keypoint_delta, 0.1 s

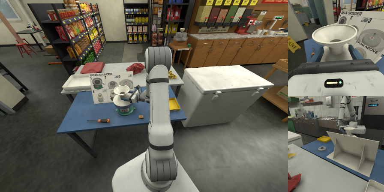R -155 559 605, -89 24 38, 39 0 92, 83. Camera 1558, 0 68 73, 100 0 0

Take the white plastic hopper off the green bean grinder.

R483504508499500500499500500
